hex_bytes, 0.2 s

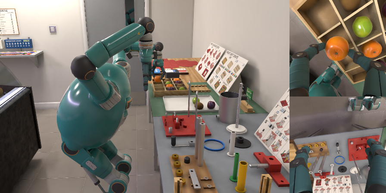R 2 321 1100, 0 100 0, 5 0 100, 126, tips 0 -75 146, 12 74 147, -12 74 147. L 89 539 1969, -3 100 1, 84 3 -53, 82, tips 0 30 143, 12 -34 149, -12 -103 128. Base. Camera 629, -1 33 94, 100 2 0

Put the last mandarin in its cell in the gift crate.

8008008008008008000008008008008008008008008008008187F48B97FD7FD81E789800800800800800800800800800800800800
